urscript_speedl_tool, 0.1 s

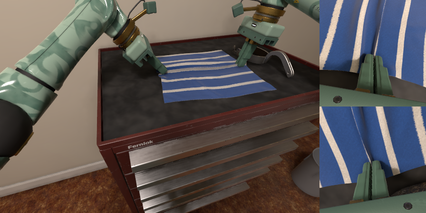R 266 214 449, -16 99 -2, -19 -1 98, 2. L 7 212 399, 65 75 13, 18 1 -98, 2. Camera 229, 0 68 74, 100 0 0

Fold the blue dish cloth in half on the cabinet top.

speedl(in_tool([0.000, 0.000, 0.000, 0.00, 0.00, 0.00]), a=5) # right
rq_move(254) # right
speedl(in_tool([0.000, 0.000, 0.000, 0.00, 0.00, 0.00]), a=5) # left
rq_move(253) # left
